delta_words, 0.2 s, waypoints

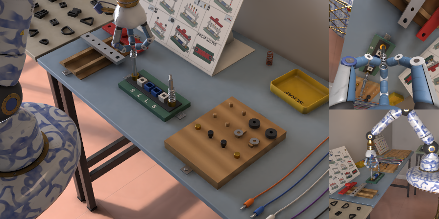R -126 860 1204, 0 100 2, 76 -1 65, 13, tips 0 -16 131, 12 7 131, -12 7 131. Base. Camera 988, -3 67 74, 100 5 0

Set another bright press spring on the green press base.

R down 13 close 13t500505496i492495494m509496494 B500500500
